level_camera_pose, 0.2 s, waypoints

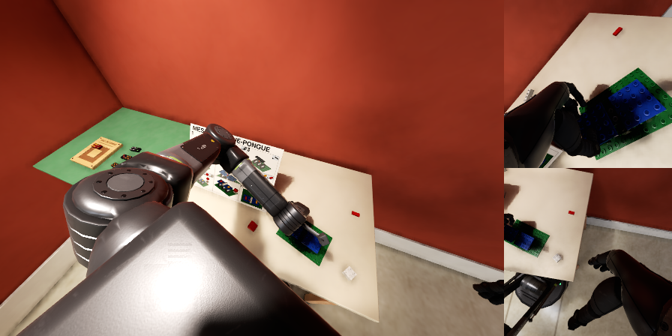R 471 414 -24, -59 77 -25, 46 57 67, 96, tips 15 -12 123, 21 106 124, 4 106 125, -13 107 122, -28 104 102. L 173 655 233, -3 100 -8, -62 -8 -78, 27, tips 16 -18 107, 17 -75 108, 6 -44 68, -10 -42 59, -22 -40 54. Base. Head 40 52. Camera 722, 0 79 62, 100 0 0
R618603244441577475546557567096t500500500i500500500m500500500r500500500l500500500 L543664308497600492438492422027t500500500i500500500m500500500r500500500l500500500 B500500500 E500500

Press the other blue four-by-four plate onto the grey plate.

Lm500501505r501503504l501501504
